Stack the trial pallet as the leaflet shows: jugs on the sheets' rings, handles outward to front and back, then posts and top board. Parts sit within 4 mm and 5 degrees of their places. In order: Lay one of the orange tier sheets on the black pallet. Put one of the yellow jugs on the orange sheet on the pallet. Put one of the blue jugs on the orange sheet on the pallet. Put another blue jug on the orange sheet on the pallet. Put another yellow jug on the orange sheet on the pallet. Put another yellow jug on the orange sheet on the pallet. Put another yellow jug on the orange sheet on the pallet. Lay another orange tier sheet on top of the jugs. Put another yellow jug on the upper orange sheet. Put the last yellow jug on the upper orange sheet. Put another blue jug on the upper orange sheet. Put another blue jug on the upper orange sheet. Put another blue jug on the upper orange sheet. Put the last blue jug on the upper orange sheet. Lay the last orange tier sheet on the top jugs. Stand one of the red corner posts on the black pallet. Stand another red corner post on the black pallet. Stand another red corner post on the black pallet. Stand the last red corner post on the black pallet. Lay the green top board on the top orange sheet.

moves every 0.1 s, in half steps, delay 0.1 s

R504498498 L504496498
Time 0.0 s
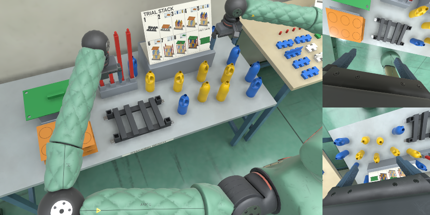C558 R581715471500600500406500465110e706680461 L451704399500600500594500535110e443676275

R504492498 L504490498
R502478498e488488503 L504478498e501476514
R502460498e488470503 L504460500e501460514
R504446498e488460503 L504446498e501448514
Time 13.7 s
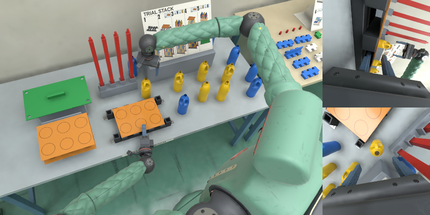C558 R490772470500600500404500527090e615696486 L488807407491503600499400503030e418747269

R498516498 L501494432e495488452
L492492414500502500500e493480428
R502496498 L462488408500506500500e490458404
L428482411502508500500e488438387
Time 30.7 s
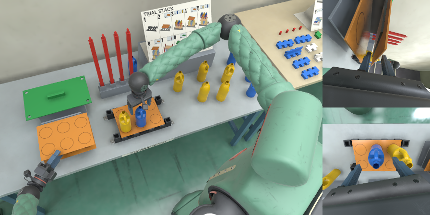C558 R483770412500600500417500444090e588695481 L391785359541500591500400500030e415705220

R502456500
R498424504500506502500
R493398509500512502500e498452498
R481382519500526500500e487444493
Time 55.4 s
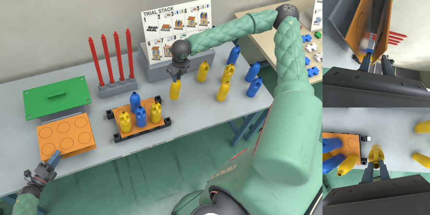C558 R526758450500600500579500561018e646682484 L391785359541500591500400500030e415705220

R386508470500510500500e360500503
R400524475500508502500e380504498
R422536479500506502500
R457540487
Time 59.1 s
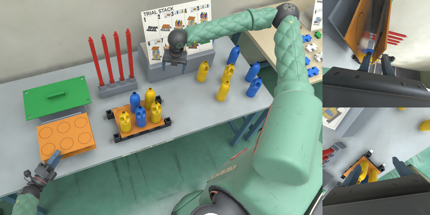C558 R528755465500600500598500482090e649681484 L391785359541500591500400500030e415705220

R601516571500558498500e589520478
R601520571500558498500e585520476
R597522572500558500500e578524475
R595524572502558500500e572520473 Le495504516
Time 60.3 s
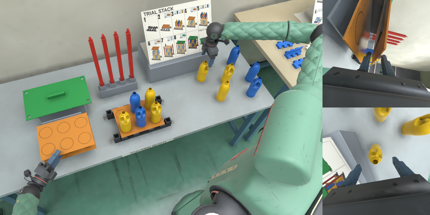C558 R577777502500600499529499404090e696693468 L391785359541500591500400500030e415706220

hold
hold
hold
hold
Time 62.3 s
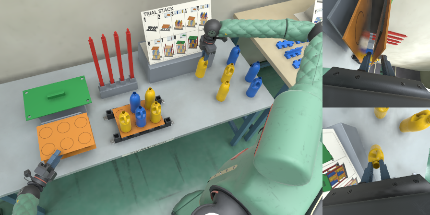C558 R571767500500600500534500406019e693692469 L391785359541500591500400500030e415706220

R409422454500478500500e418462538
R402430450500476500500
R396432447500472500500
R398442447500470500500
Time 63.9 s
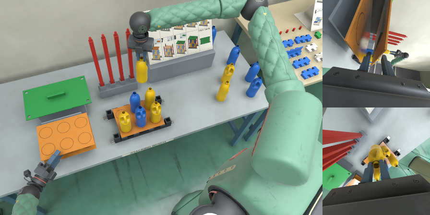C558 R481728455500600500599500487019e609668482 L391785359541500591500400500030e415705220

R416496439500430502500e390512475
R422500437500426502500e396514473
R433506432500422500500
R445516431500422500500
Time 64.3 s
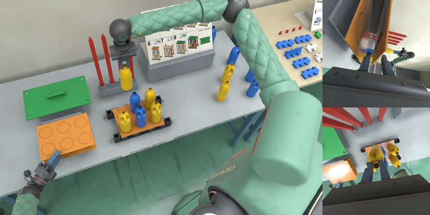C558 R463728442500600500592500539019e588669478 L391785359541500591500400500030e415706220

R464542436498432502500
R478570447498444502500
R489600461500460500500
R496616472500474500500e463564492
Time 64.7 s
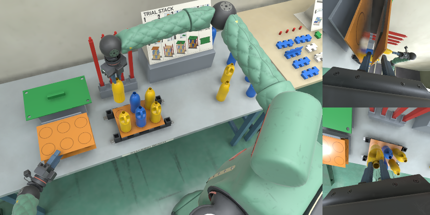C558 R455739429500600500564500576019e575675474 L391785359541500591500400500030e415705220

R501614484500486502500e472560494
R501598492500494502500
R504568498
R504544500
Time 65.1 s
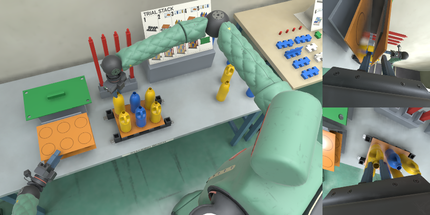C558 R455763426500600500557500582019e571686474 L391785359541500591500400500030e415705220

R504516500
R504504498
hold
hold
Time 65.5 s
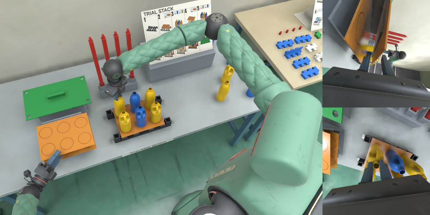C558 R455767426500600500557500582019e571689474 L391785359541500591500400500030e415705220

hold
hold
R504496502
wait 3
R504504502500498500500
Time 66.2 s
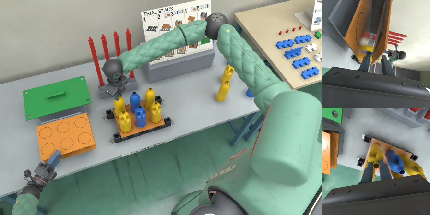C558 R455767426500600500557500582019e571689474 L391785359541500591500400500030e415705220

R504512502
R504514502
R504510502
hold
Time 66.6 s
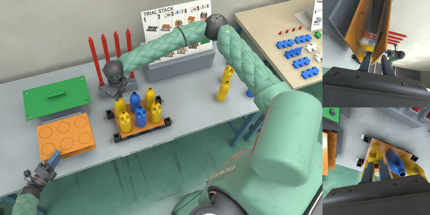C558 R455769427500600500557500582019e571691474 L391785359541500591500400500030e415705220

hold
hold
R502498500500500500540 L502496500500500500470
R502498500500500500540
R502498500500500500540
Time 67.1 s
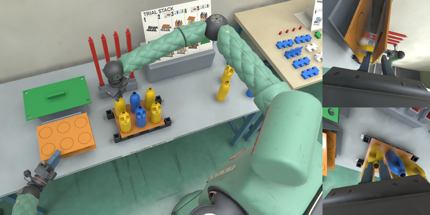C558 R455770427500600500557500582019e571691474 L391785359541500591500400500029e415705220

R504498500500500500540
R504496500500500500535
hold
R502496500
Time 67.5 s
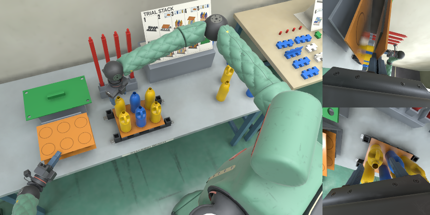C558 R455770427500600500557500582085e571691474 L391785359541500591500400500002e415705220

hold
R502488500
R504470500
R516452503500504502500
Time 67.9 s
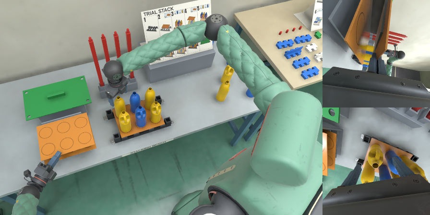C558 R455768427500600500557500582090e571691474 L391785359541500591500400500002e415705220

R537442510500512502500
R569446517500522500500 L506486498
R600458525500532500500 L508468495
R620468532500540500500e600484531 L516442495
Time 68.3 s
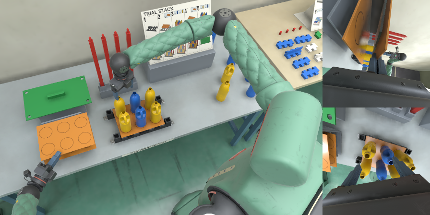C558 R465758429500600500566500575090e579686477 L391784359541500591500400500002e415705219

R631478533498544498500e610486529 L528414496
R631486533498544498500 L548400505
R633494533500546498500 L571402519e510474473
R631498533500548498500 L591420538e502480494
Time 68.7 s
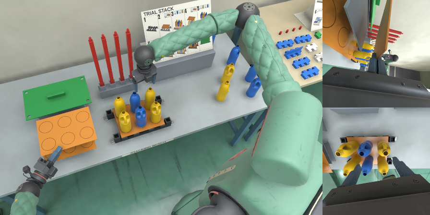C558 R492754436499600500586500551090e605682484 L399766359541501591500400501002e418699210

R629500534500546500500 L604446551e493494516
R631506533500546498500 L612470561e488504527
R628504532500548498500 L616484562e483512541
R628508532500548498500 L616494560e479516551
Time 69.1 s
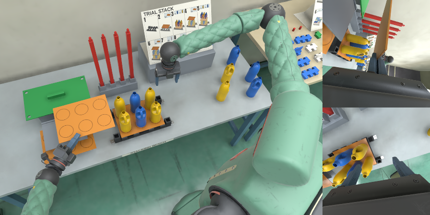C558 R519755443500600500598500519090e634683486 L421756371541501591500400500002e419697209

R630512531500548500500 L616496560
R630514529498548500500 L616496562
R628516530498548498500 L618500560
R628514532500550498500 L618502560
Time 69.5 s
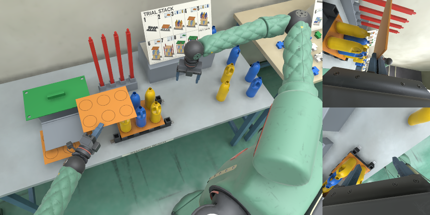C558 R549758451500600500598500479090e672688479 L448756386541500591500400500002e415704220

R629516534500550500500e631520443 L618504560
R624516532500548500500e626518437 L610508555e492582567
R624516532500546498500e620522430 L598512550e500592560
R626520532500548498500 L577518537e505586546
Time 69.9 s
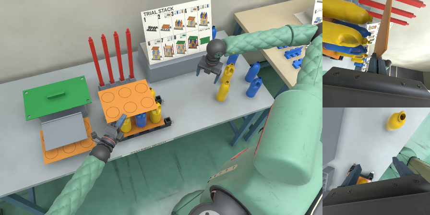C558 R573761457499600500586501449090e695692468 L469758397541501591500400501002e413716230

R624526532500548498500 L547522521e508564534
R614536528502544498500 L523518509e505538520
R596546522502536500500 L506508502e501514512
R565548516500526500500 Le497500510
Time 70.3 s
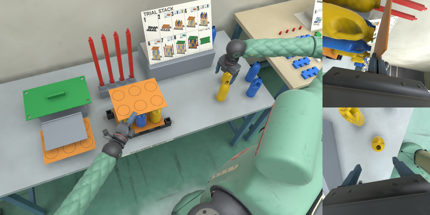C558 R598769464500600500565500424090e720697450 L478762401541500591500400500002e415730236

R533540508
R510528503500504498500
R502512500
L500496496500500500500
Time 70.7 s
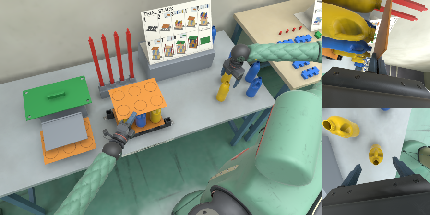C558 R604777466500600499558499418090e727699443 L478762402541500591500400500002e415730236

L502494496
hold
hold
hold
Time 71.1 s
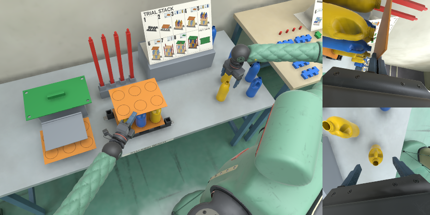C558 R605777466500600500558500418090e727699443 L478762401541501591500400501002e415730236

R496496496 L498500496
hold
R498496496
hold
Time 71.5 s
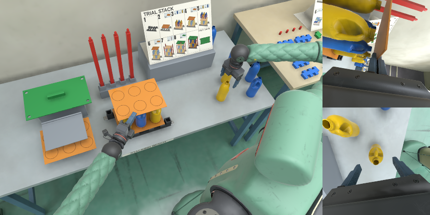C558 R604777466500600500558500418090e726699444 L478762401541501591500400501002e415730236

hold
L502506498
L500514498
L500516498
L500512498
hold
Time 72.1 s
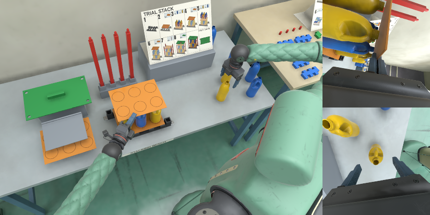C558 R604777466500600500558500418090e726699444 L478765401541501591500400501002e415731237

hold
hold
R500516498500500500460 L500498496502500498528
R500532498500500500460
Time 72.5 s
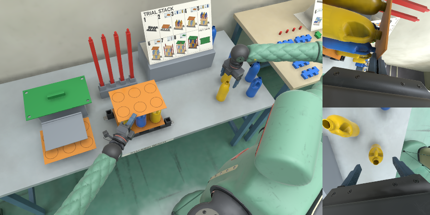C558 R604777466500600500558500418090e726699444 L478766401541500591500400501002e415731237

R500524498500500500460 L500498498500500500500
R500506498502500500460
R500498496502500500460
R500496496500500500460 L500496494
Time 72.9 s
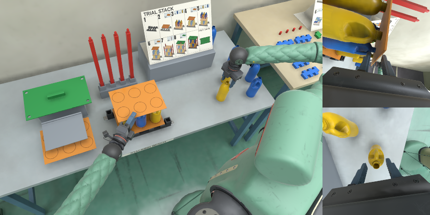C558 R604782466500600500558500418050e725698445 L478766401541500591500400501030e415731237

R500496496500500500460 L495498480
R500496498500500500475 L485498463
L470498434
R500494498 L454502411
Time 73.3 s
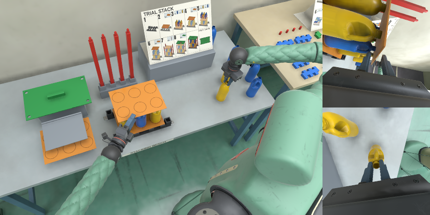C558 R604782466500600500558500418019e725698445 L476766398541500591500400500030e415728233

R498478496 L437508398
R494456496 L423516401
R471430492500492500500 L410526408e516446437
R445414488500484500500 L402534418e515458449
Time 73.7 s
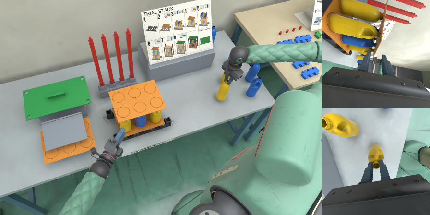C558 R603778466500600500558500418018e725698444 L464768378541500591500400500030e418715216

R415412484500476500500 L395540427e512470465
R398424479500472500500 L393542433
R386432474500468500500 L390540439
R384436472500466500500 L390538441
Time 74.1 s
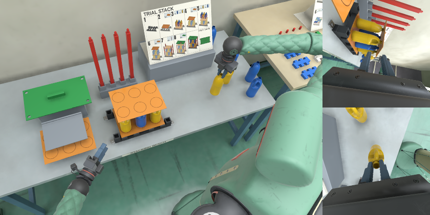C558 R587761462500600500570500429018e713695456 L442776362541500591499400500030e421708206

R384440474500462500500e369460579 L390536441
R382440474500458502500 L388534443e496498506
R386436476500456502500 L389532451e489504523
R390436475500452502500 L387530459e486506531
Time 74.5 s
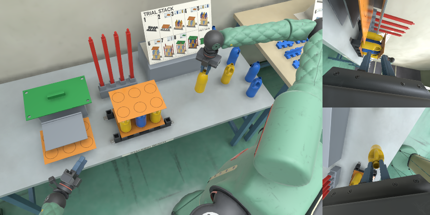C558 R562748457500600500587500451018e687687472 L418785350541500591499400500030e422707203

R392430475500448502500 L386534474500498502500e479514547
R396430477500446500500 L395534493
R394432475500444500500 L419532519
R392434473500446502500 L449526540
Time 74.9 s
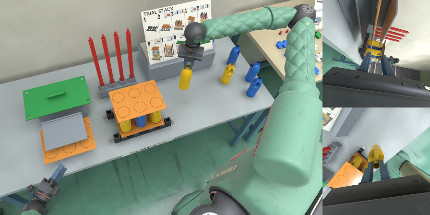C558 R535732451501600500600499491018e655676482 L391794344541500591500400500030e418710214

R390442469500452502500 L487514551
R387448465500456502500 L513502551
R383456462500458500500e358470501 L523496545
R379462462500460502500e353470492 L520494537
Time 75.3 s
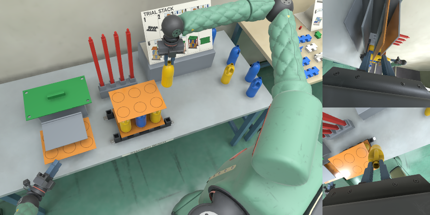C558 R510721444500600500596500527018e627669484 L389797354541500591500400500030e415713222

R375474462500464502500 L513496521
R377486462500466502500
R394508467500470502500
R418526473500478502500
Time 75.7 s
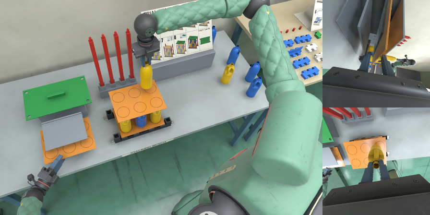C558 R487716437501600500587500549018e606666481 L390797358541500591500400500030e415713223

R455536487500488502500 L504494502
R484534495
R500518500
R504506500500500500500
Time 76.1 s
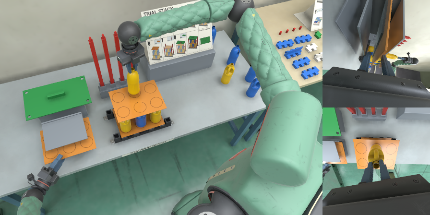C558 R475723434500600500581500558018e594669480 L390797358541500591500400500030e415713223

hold
hold
hold
R504498500
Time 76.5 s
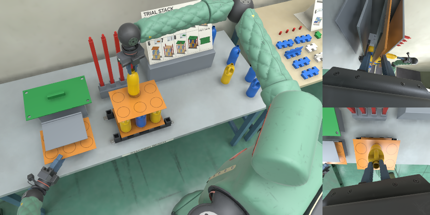C558 R475724434500600500581500558018e593670480 L390797358541500591500400500030e415713223

R508498501 L504496502
R510498501 L506494502
R508498501
hold
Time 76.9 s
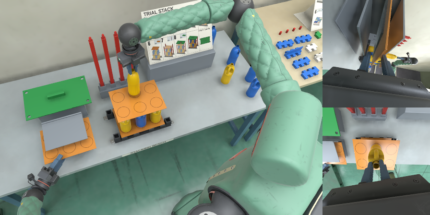C558 R475724434500600500581500558018e594670480 L391797358541500591500400500030e415713223

hold
R502504500 L502498502
R504512500
R504514502
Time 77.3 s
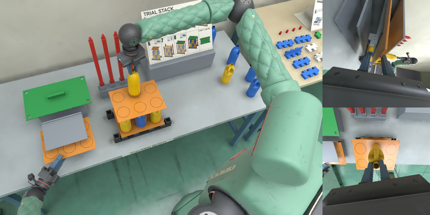C558 R475725434500600500581500558018e594670480 L391797359541500591500400500030e415713223

R504510502
R504504500500498500500
hold
hold
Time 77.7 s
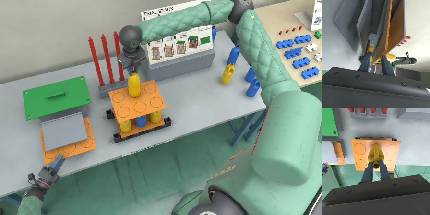C558 R476727434500600500581500559018e594672480 L391797359541500591500400500030e415713223

hold
R502500502500500502540 L502496500
R502498500500500502540
R504498500500500500540
R504496500500500500540
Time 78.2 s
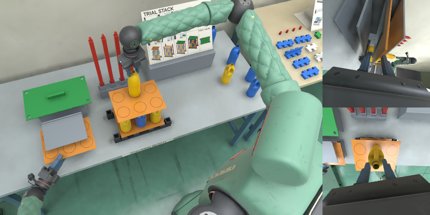C558 R475728434500600500581500559046e594672480 L391797359541500591500400500030e415713223

R504496500500500500531
hold
R504492500
R502476500e488490495
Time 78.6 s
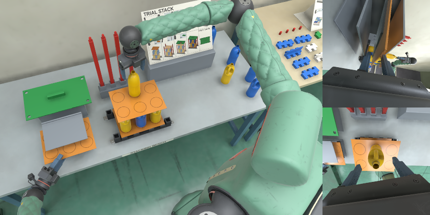C558 R476728434500600500581500559089e594672480 L391797359541500591500400500030e415713223

R508460503500498500500
R525450510500492500500
R549454521498480500500
R581470537498466500500
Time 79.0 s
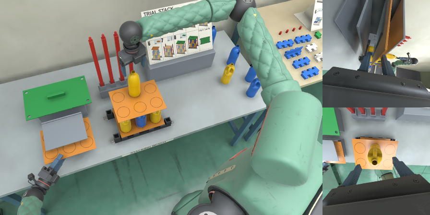C558 R477721435500600500579499561089e596668480 L391797359541500591500400500030e415713223

R606488549500458500500
R616504554500454500500e605522517
R618516554500452500500
R616524552500452500500
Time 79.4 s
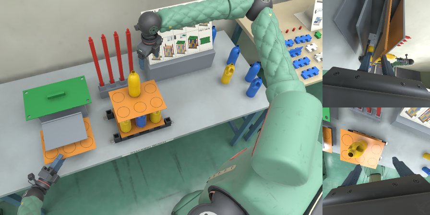C558 R500718446500600500555500584089e625672484 L391796359541500591500400500030e415713223

R616528550500454500500
R618532550500454498500e616538496
R615536548500456498500e609530489
R613538549500456500500
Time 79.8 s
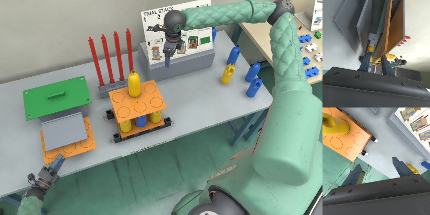C558 R521724455500600500527500596089e645678484 L391797359541500591500400500030e415713223

R611540549500456500500
R613544549500456500500
R613546547500458498500
R613548549500458500500
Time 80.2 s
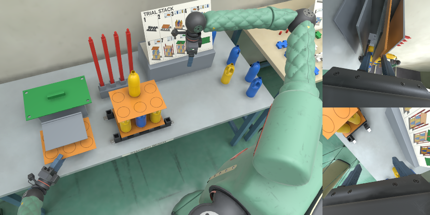C558 R545733466499600500495500600089e671685479 L391797359541500591500400500030e415713224

R609548547500456500500e597520455
R613552549500454500500
R611548547500454500500
R609548549500456500500
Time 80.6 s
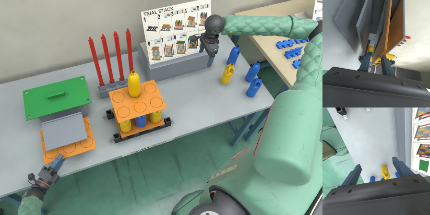C558 R569744476500600500463500593089e696691468 L391797359541500591500400500030e415714224

R608548549500454498500
R610552551502452498500
R606552549502450500500
R604554549500450500500
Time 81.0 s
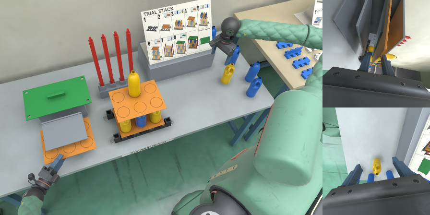C558 R592755487500600500434500575089e714695455 L391797359541500591500400500030e415714224

R599560547500452500500
R583564539500460500500
R562560528502470500500
R535548516502482500500e502506496
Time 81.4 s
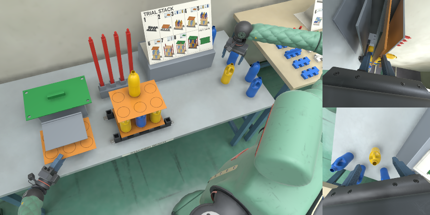C558 R612769497500600499413500549089e726696444 L391796359541500591500400500030e415714224

R514534505e494506504
R502514500e491504509
Re491500509
hold
